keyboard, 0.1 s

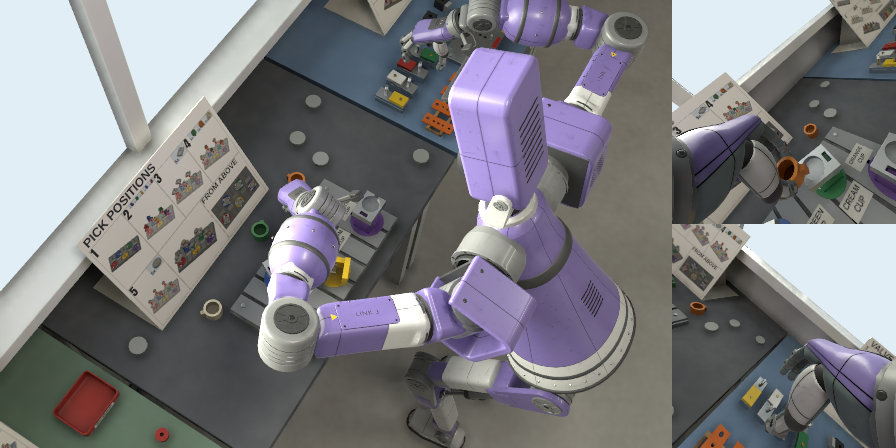R 240 1440 1179, 0 100 0, -93 0 36, 63, tips 15 8 125, 23 86 125, 6 86 126, -10 40 66. L -34 1473 788, 5 100 2, 58 -1 -82, 31, tips 14 -23 124, 24 -68 125, 5 -69 125, -10 -43 56. Base. Camera 1623, 2 89 46, 100 -2 0

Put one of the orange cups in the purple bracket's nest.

R> x1 L> d24 w9 q6 x15
